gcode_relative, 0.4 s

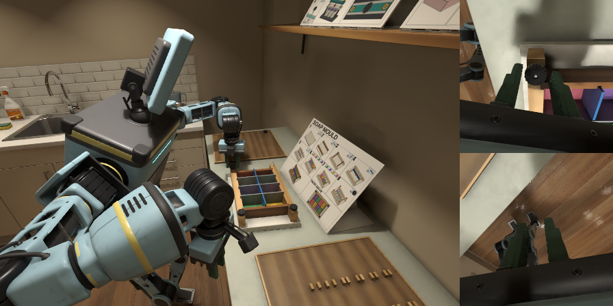R 420 -360 201, 0 0 -100, -24 -97 0, 22. L 371 223 93, 0 0 -100, 100 1 0, 36. Base. Camera 519 -677 674, -15 86 -49, 99 15 -4

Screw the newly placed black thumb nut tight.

T2 G91 G1 X-1.4 Y0.6 Z-3.3 A0.0 B0.0 C-35.6 S0.1
